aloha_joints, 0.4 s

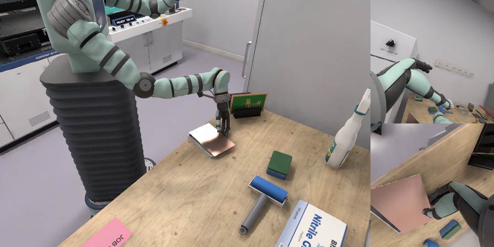R joints 39 20 -16 59 34 -109 -2, 520 -362 29, -28 -80 -52, 61 27 -75, 18, tips 13 24 105, 18 55 106, 3 56 105. L joints 54 36 -16 92 126 -55 38, 502 40 494, -31 -93 -20, -83 37 -41, 81, tips 13 10 103, 18 -89 104, 3 -89 105. Torso joints 400. Camera 304 -1065 635, 8 78 -62, 99 -10 0
[0.949, 0.620, -0.283, 1.600, 2.204, -0.966, 0.663, 1.00, 0.013, 0.010, 0.103, 0.018, -0.089, 0.104, 0.003, -0.089, 0.105, 0.684, 0.343, -0.282, 1.021, 0.592, -1.910, -0.034, 0.23, 0.013, 0.024, 0.105, 0.018, 0.055, 0.106, 0.003, 0.056, 0.105, 0.400]

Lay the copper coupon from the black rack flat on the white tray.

[0.949, 0.621, -0.283, 1.601, 2.204, -0.965, 0.664, 1.00, 0.013, 0.010, 0.103, 0.018, -0.089, 0.104, 0.003, -0.089, 0.105, 0.729, 0.331, -0.294, 0.953, 0.584, -1.877, -0.042, 0.22, 0.013, 0.024, 0.105, 0.019, 0.055, 0.105, 0.003, 0.055, 0.105, 0.400]
